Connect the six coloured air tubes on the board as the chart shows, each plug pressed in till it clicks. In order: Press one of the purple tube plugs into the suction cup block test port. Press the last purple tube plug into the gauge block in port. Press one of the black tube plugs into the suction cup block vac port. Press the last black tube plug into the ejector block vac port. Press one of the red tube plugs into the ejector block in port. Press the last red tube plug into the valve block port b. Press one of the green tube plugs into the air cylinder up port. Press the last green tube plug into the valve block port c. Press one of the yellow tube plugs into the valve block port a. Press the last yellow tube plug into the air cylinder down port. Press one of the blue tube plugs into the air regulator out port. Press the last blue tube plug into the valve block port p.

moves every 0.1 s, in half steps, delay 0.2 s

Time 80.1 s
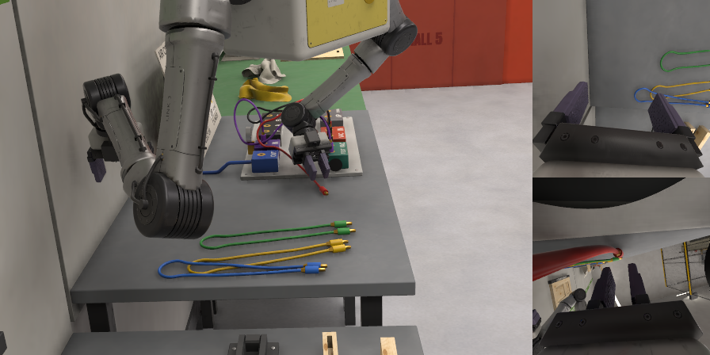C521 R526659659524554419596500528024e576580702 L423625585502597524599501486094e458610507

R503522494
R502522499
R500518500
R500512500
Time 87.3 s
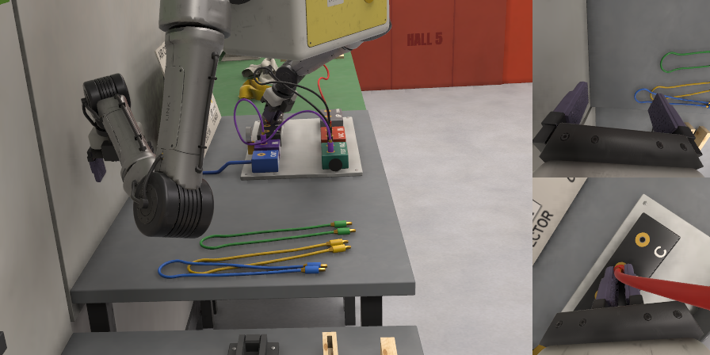C521 R495653779462582543575500566014e563572712 L423625586502597524599501486094e459610507

hold
R502510495499500498500
R500504500501500502510
R500502500
hold
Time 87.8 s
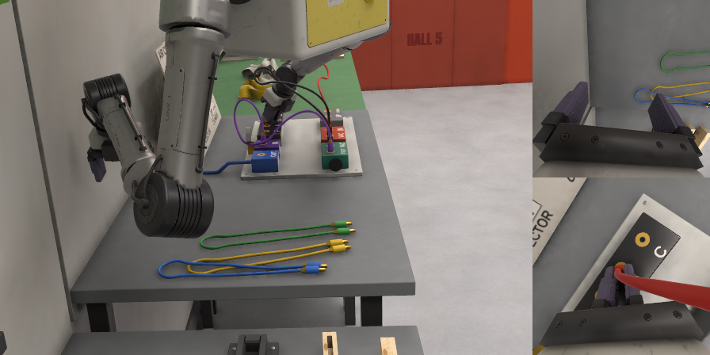C521 R495653779462582543575500566013e563572712 L423625586502597524599501486094e459610507

hold
hold
hold
R504500503
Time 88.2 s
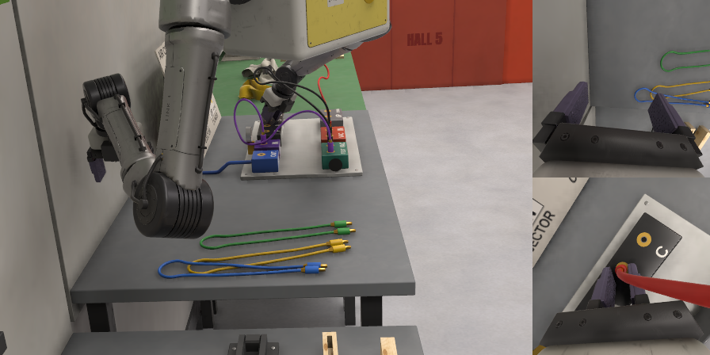C521 R495653779461582543575501566023e563572712 L423625585502597524599501486094e459610507

R504494500
R505486497502500499519
R505466493
R509444491500500500500
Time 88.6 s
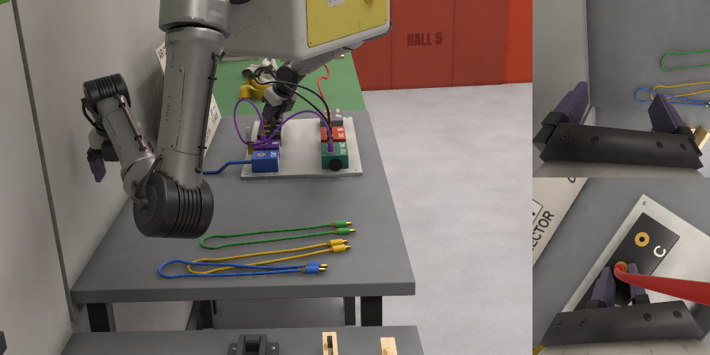C521 R495652779462582543575500566023e564571712 L423625585502597524599501486094e459610507

R510416493
R507396492497500499500
R502390478492498498500
R502396458485496497500e544428515
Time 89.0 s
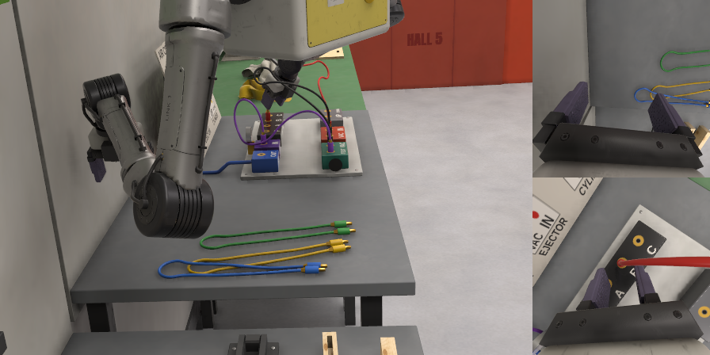C521 R497636777462582543575500566042e574562714 L424625585502597524599501486094e459610507

R504418425475494491500
R509444395466492487500
R511470369459490484500
R512484359457490480500
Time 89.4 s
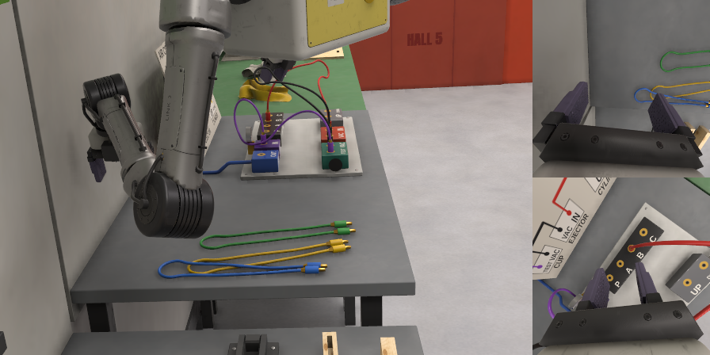C521 R498619763466589529573506568042e583549716 L423625586502597524599501486094e459610507

R514492354457488476500
R514494351456486474500
R514496351460484472500
R515498353462484468500
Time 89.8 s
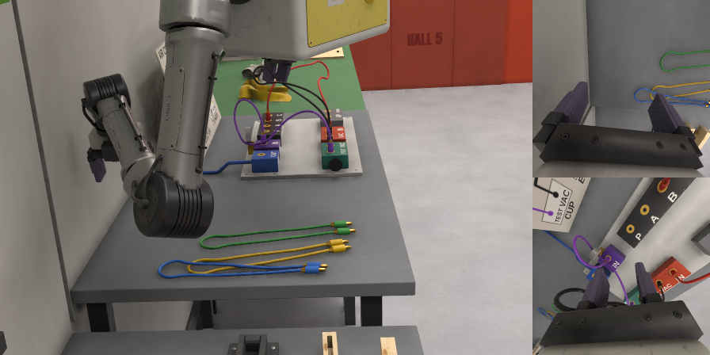C521 R501616738477597503570514570042e586546715 L423625585502597524599501486094e459610507

R515500353464482467500
R518500353467480465500
R518500353472476465500
R517500356474474464500e447548504
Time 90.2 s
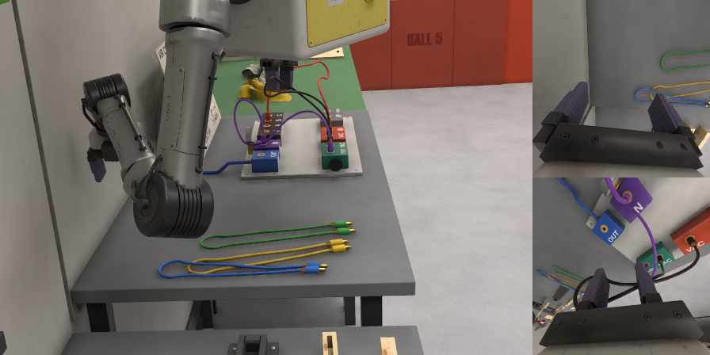C521 R505616704503597474564518575042e582550716 L423625586502597524599501486094e459610507

R517500356477474462500e435556501
R516500359482472462500
R516502359484470463500
R518504358487466464500
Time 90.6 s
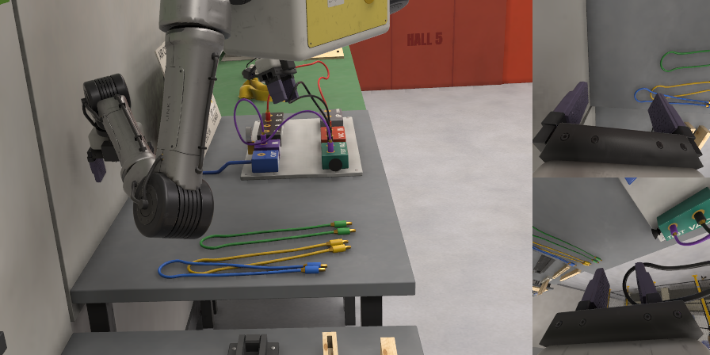C521 R508616679529589464556515582042e574558716 L423625586502597524599501486094e458610507

R517504361490464465500e384564479
R515506360493464465500e356542483
R511504353495466466500e330530476
R511510353501464468500e319530455
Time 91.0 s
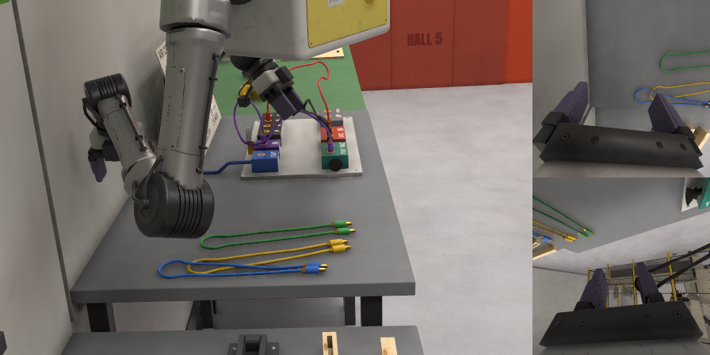C521 R512617653558575470537508592046e555573713 L424625586502597524599501486094e458610507

R515516369503464471500e321528431
R515524380504468475500e351540406
R511544391504474482500
R508566409503482489500
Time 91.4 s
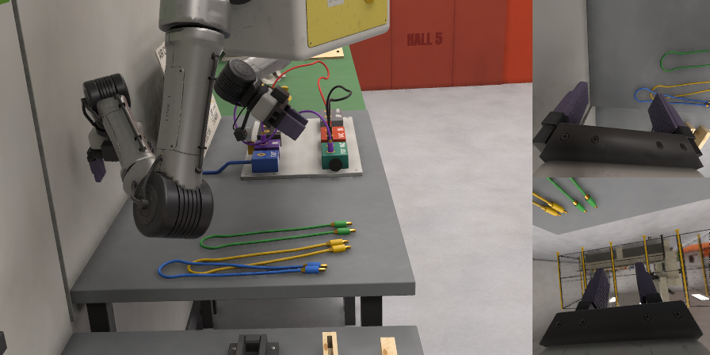C521 R515619624579561488514502599042e520579704 L424625586502597524599501486094e459610507

R507594442502490495500
R503614469
R500618488
R500610496
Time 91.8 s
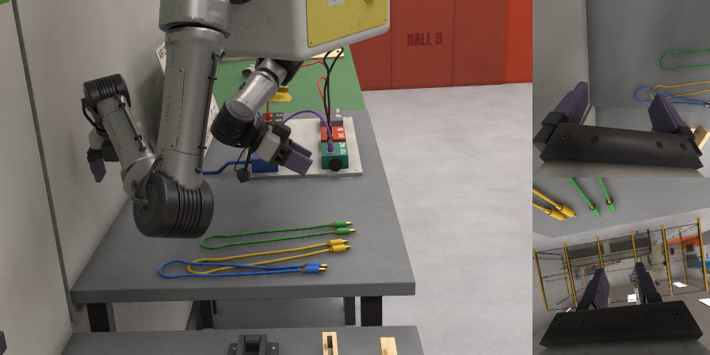C521 R516635608584554499502500600042e505590684 L423625585502597524599501486094e459610507

R500586500
R498556501
R498526501
hold
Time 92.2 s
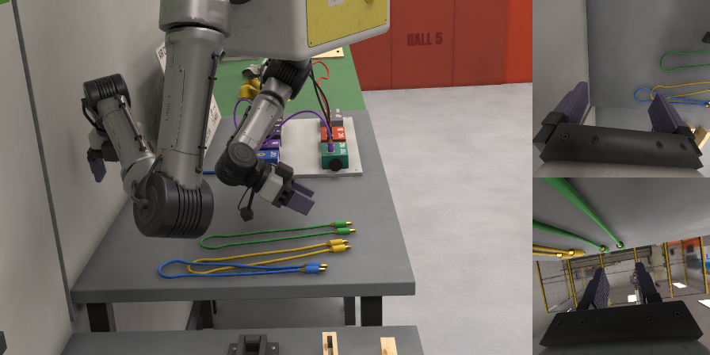C521 R516655607584554498502500600042e508597676 L423625585502597524599501486094e459610507

hold
hold
hold
R510502501500498500482
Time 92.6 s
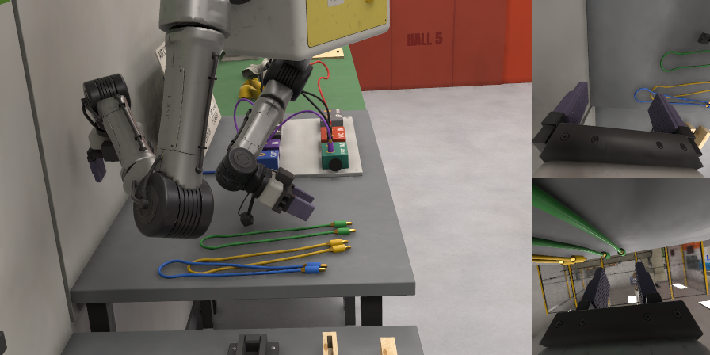C521 R516657607584555498502500600042e509598675 L423625585502597524599501486094e459610507

R523504501
R543506499500496500500
R554508498500494500500
R556510499500494500500
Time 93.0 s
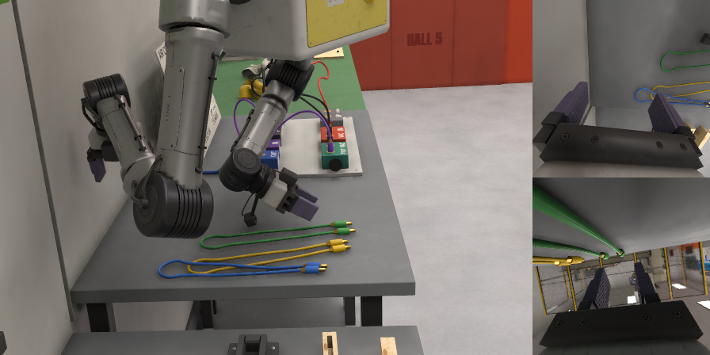C521 R519658607584555499501500600035e510598675 L423625585502597524599501486094e459610507

R555512500500496500500e519508506
R539516501500496500500e513506502
R523518501
R509522500
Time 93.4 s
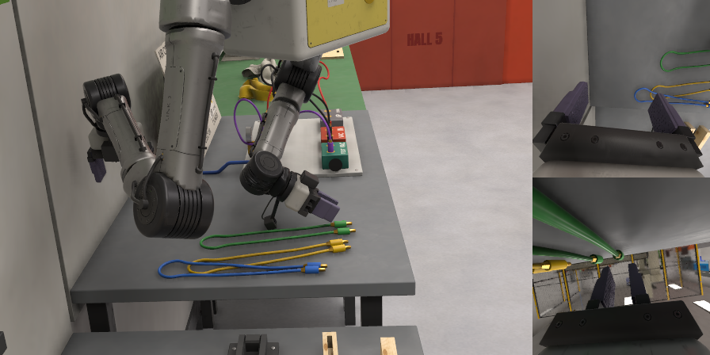C521 R531660607584555503497500600024e515601676 L424625586502597524599501486094e458610507

R502522499
R500518500
R497512499
hold
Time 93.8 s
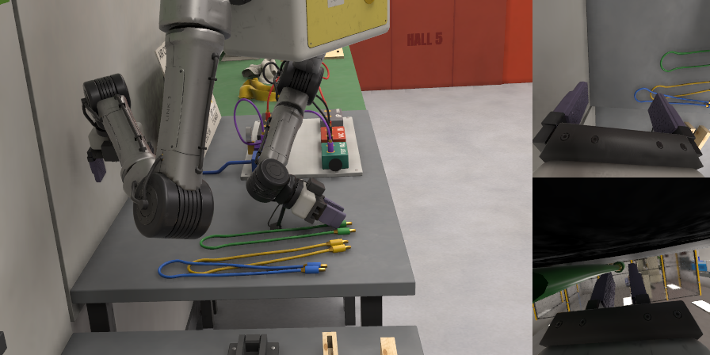C521 R532665607584555503496500600024e516602675 L423625585502597524599501486094e458610507

hold
R500502500501500502476
hold
hold
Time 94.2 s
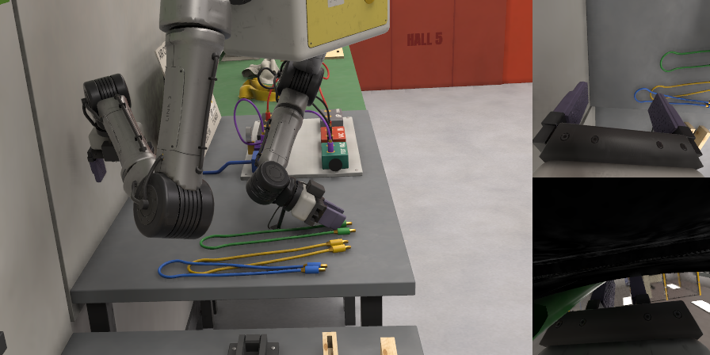C521 R532665607584554503496500600024e516602674 L424625586502597524599501486094e458610507

hold
R499502503500500500500
hold
hold
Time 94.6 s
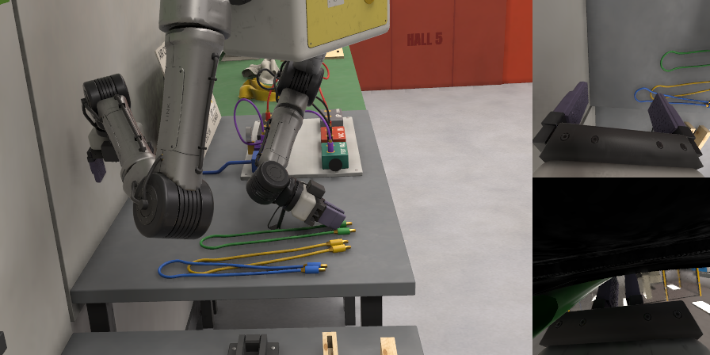C521 R532665606584555503496500600013e516602674 L423625585502597524599501486094e458610507

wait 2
R499486503
R499464503
R498432501
R500404500
R502382499e485470535
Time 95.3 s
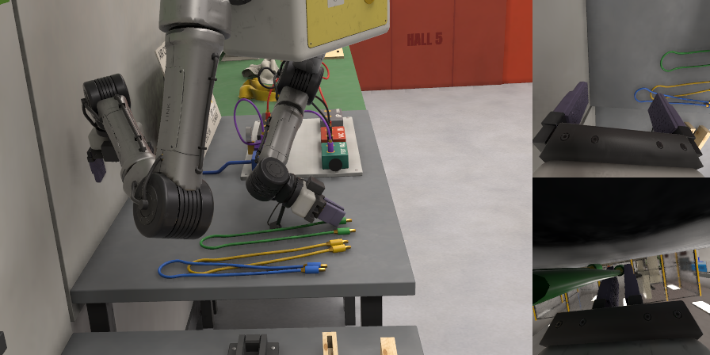C521 R532660607583555503496500600013e515600677 L423625585502597524599501486094e458610507

R501370502e481466536
R499372510501502502500e482464537
R499382523504504507500
R495402549506506515500
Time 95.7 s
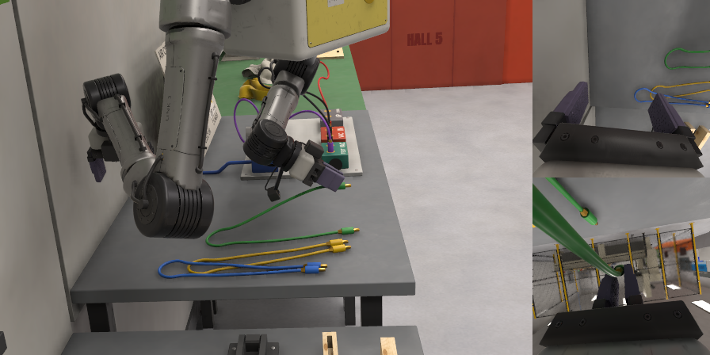C521 R532639607583556503496500600013e513595683 L423625585502597524599501486094e459610507

R487428576506508524500
R477460604509508529500
R469484622511510533500
R467502627510510531500
